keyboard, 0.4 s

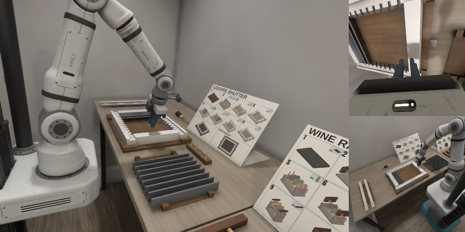R -71 339 872, -20 94 28, 43 34 -84, 16. Base. Camera 445, 3 32 95, 100 -9 0

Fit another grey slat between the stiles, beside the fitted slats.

> d28 f5 s80 k7 e1 l5
